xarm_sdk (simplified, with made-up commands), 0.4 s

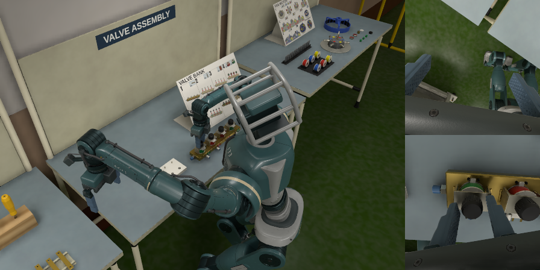R 344 -193 894, -1 0 -100, -5 -100 0, 38. L 395 427 1189, 0 0 -100, 0 -100 0, 110. Base. Camera -145 960 2039, 29 -69 -66, -92 -38 0
right.set_servo_cartesian([343.7, -192.9, 893.7, -179.9, 0.3, -2.6])
right.set_gripper_position(293)
left.set_servo_cartesian([394.7, 426.9, 1188.6, -180.0, 0.0, 0.0])
left.set_gripper_position(850)
base.move(0.0, 0.0, 0.0)

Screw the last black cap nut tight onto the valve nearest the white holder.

right.set_servo_cartesian([343.7, -192.9, 894.0, -179.9, 0.3, 52.7])
left.set_servo_cartesian([394.8, 426.9, 1188.6, -180.0, 0.0, 0.0])
base.move(0.1, 0.1, 0.0)
